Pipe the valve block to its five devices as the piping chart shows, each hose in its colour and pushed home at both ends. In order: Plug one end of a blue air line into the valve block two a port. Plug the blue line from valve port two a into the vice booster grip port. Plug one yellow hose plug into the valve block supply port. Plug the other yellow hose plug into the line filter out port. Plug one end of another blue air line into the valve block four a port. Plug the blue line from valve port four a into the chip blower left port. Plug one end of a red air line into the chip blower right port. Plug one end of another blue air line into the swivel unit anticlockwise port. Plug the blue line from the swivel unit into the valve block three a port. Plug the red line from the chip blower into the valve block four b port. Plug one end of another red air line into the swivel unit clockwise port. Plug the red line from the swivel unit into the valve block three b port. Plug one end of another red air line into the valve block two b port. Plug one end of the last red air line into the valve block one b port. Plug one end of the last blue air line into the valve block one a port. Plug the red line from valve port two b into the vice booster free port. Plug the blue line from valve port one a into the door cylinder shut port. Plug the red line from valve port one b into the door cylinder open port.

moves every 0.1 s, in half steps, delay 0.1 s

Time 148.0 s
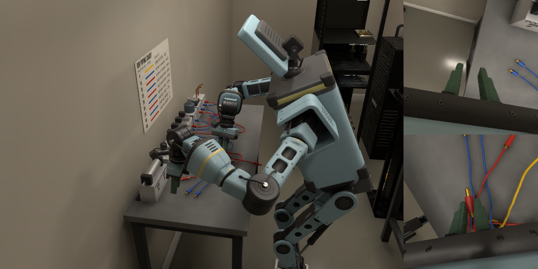C529 R516706575480593468416500554014e544666668 L471685488483598504521500598028e539659444

R434494587500550502500
R434494587499548502500
R434494587499548502500e518490535
R436496587499550502500e515488529
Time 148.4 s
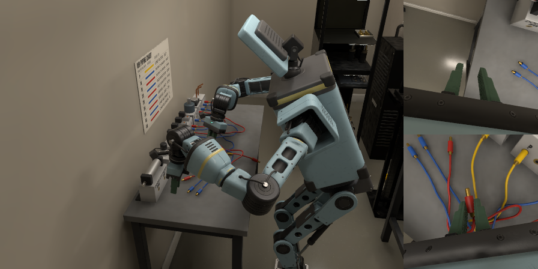C529 R502705594469592477441500581014e549665677 L471685487483598504521500598028e539659444

R437498583500550502500
R442504575500546502500
R451516561501544504500
R459530545501544504500
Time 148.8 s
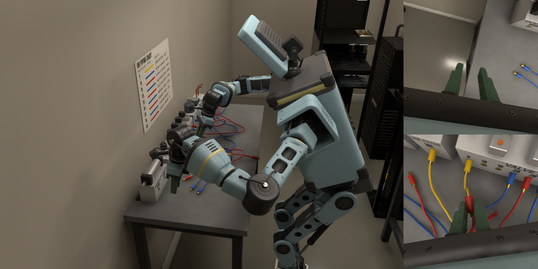C529 R489705612461592489474500596014e552664682 L471685487482598504521500598028e539659444

R471544525500540502500
R478552511500538502500
R484552504500534502500
R486546503500528502500e495520477
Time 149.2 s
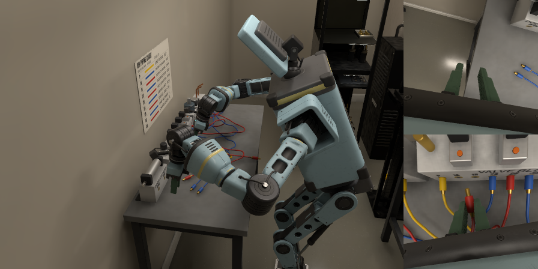C529 R482714618459591502505500600014e551669679 L471685488483598504521500598028e539659444

R490532502500520502500e496510484
R494520501500512502500
R498512500500506500500
hold
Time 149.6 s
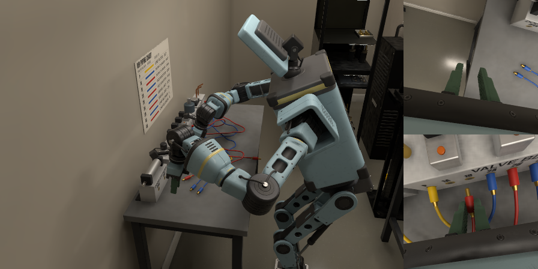C529 R480721619459591509521500598014e550672675 L471685488483598504521500598028e539659444

hold
hold
hold
R496500507500498500500
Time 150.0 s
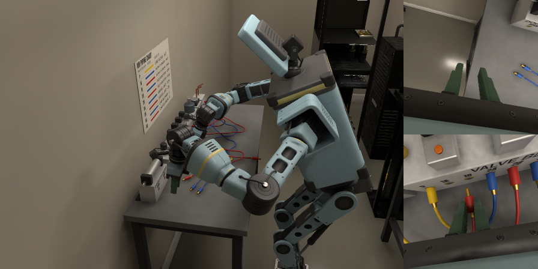C529 R480722619459591509522500598014e550672674 L471685488483598504521500598028e539659444

R493500512
R491500512
R490500509500498502500
R489500505
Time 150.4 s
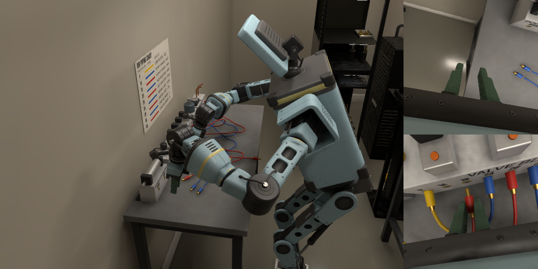C529 R479722621459591509521500598014e551672675 L471685488483598504521500598028e539659444

R491500504
R488500503
R482500504500500502500
R477500505
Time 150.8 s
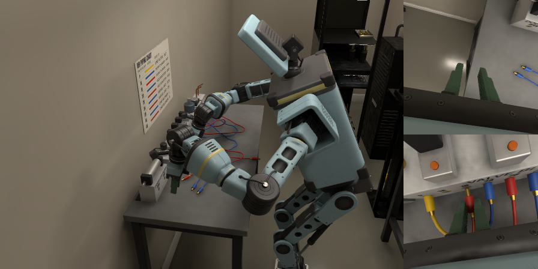C529 R476722622458590509520500598014e550672675 L471685487483598504521500598028e539659444

R471498507501500506500
R469498507
R465498510500500508500
R469496509
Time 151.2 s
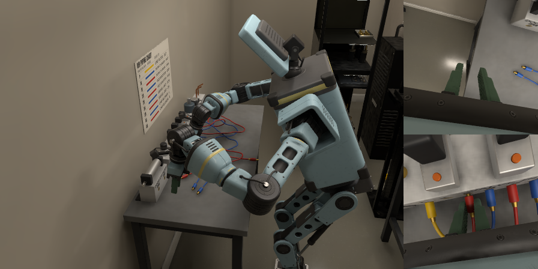C529 R473722622458590509520500598014e549672673 L472685487482598504521500598028e539659444

hold
hold
hold
R483496506501500506500
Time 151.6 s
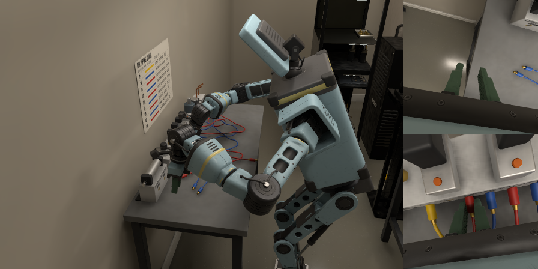C529 R473722622458590509520500598014e549672673 L472685487482598504521500598028e539659444

R493498504500500502500
R499498502
R502498500500500500500
R502498500
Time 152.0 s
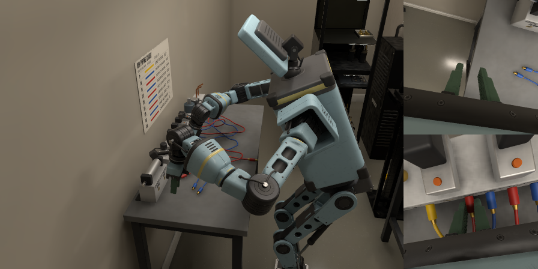C529 R473722622458590509520500598014e549672674 L471685487483598504521500598028e539659444

hold
hold
R502498500500500500515 L504506509500492502500
L510512524501484504500
L518522543499470506500
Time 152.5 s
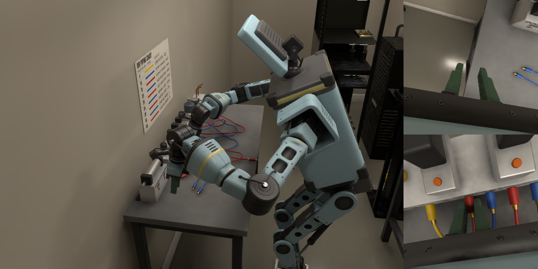C529 R473722622458591509521500598018e549672673 L471686488482598504519500598028e539659444

R500498500 L524530560500456508500
R504492499 L530540577498444511500
R510480500500500498500 L535544588497438513500e463538542
R521464503499500494500e500478516 L536546592497434513500e451528553
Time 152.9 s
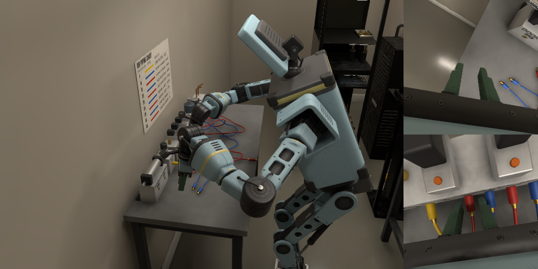C529 R474721622458591509521500598029e549672674 L476692500476597497488500599028e537664447

R532452513498500492500 L536544592495434514500e441518565
R541446534498500492500 L536544592495434512500e434512579
R548450556498500490500 L536548590493434512500e433510592
R552456582498502490500 L534548584492438510500e438500595
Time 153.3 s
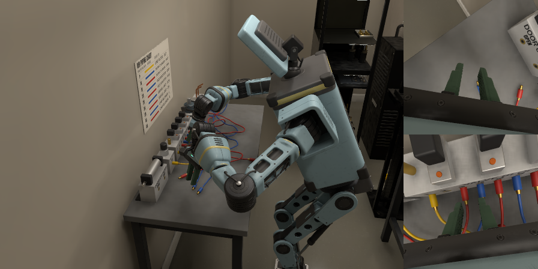C529 R480711625462592508520500598029e551667680 L484702521472594481443500582028e525669461

R555462602498502490500 L530548575492444508500e445486589
R557468612498500490500 L523548556493458506500e459482569
R555468612500500490500 L517546537497472503500e474486547
R555468612500500490500 L508536519500486500500e487492524
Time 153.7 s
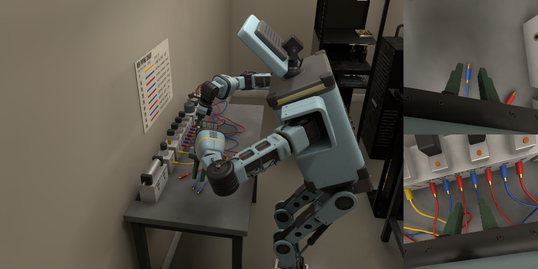C529 R492703646469595506521501598029e564661695 L490713537477591465416500554028e513668480

R555466610498500490500 L501524506e496494507
R557468612498500490500 L500512500500498500500
R555468612498500492500
R557470612498502492500
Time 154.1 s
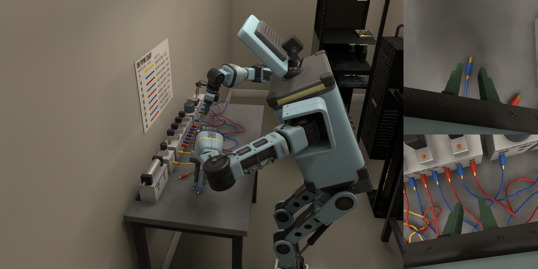C529 R503696670475597505521500598029e581656708 L491719539480591463412500548028e511666483

R555468610500502492500
R551470601500500492500
R543476585498500492500
R529484561
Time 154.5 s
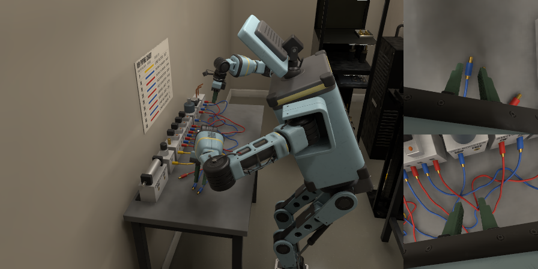C529 R515689693480598504521500598029e598651714 L491719539480591463412500547028e512666483

R517488537501500496500 L500500500
R508494517501500498500
hold
hold
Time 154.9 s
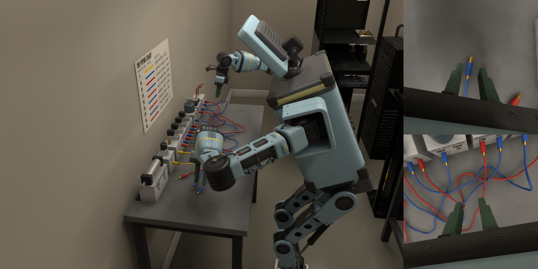C529 R520686702483599504521500598029e603649715 L491719539480591463412500547028e512667483

hold
hold
L500510500e500498500
L502524501502498501500e500496500
L502536500502496501500e499498502
